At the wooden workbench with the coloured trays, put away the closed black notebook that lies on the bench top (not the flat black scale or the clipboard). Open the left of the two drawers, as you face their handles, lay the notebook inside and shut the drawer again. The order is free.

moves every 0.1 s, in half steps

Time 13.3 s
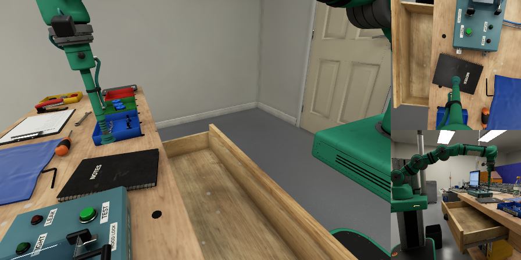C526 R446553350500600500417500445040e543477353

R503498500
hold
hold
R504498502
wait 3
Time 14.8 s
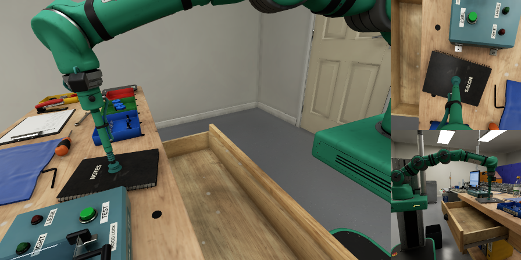C526 R445573351500600500417500445000e540484354

R501514502
hold
hold
R503512500
R503500500
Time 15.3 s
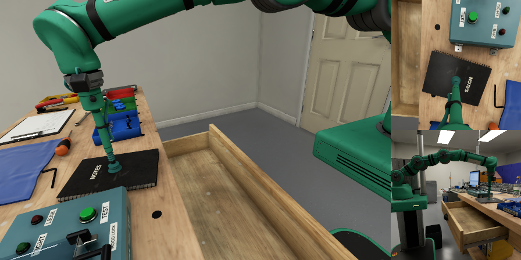C526 R445573351500600500417500445000e540484354

R503482500
R501454502
R498426501
R501420502
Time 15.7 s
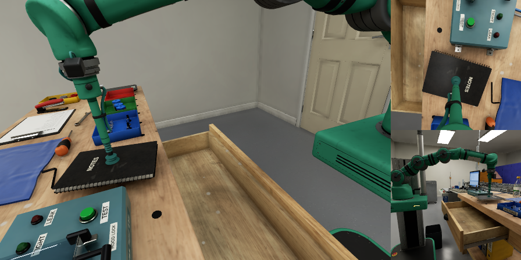C526 R445565351500600500417500445000e541482354

R503428500
R503446500
R503466500
R501484502
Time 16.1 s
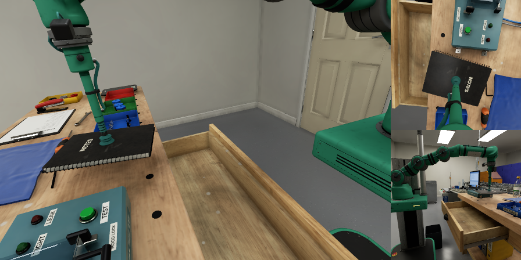C526 R445553351500600500417500445000e541480354

hold
R501496502
hold
hold
